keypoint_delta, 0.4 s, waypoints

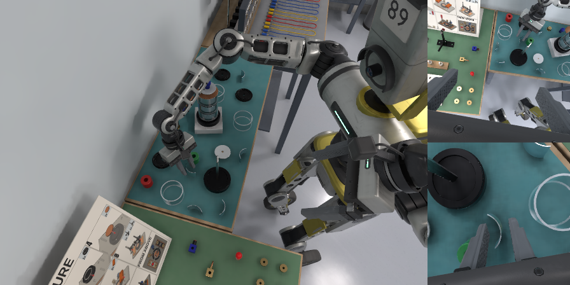R -94 815 421, 25 94 -24, -70 0 -71, 29. L 182 442 199, -56 80 21, 35 0 94, 110. Base. Camera 867, 0 84 54, 100 1 0

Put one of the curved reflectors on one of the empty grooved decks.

R499523500500501502500500501 L500500500500500500500500500 B500500500
